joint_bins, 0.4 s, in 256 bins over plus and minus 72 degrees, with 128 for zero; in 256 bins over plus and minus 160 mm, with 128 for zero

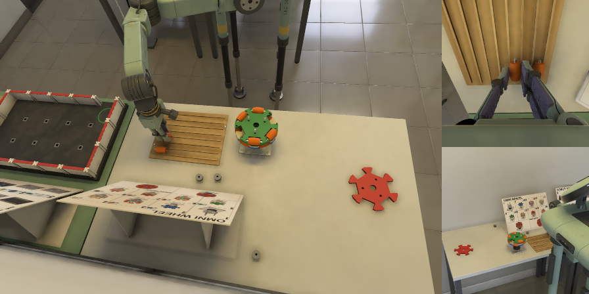R joints 73 95 -89 93 -85 91 -69, 714 -241 44, 0 0 -100, 100 -2 0, 22. Torso joints 615. Base. Camera 1153 135 838, -45 -18 -88, -17 98 -12

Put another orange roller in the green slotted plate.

118 136 133 140 137 131 184 1 128 128 128 128
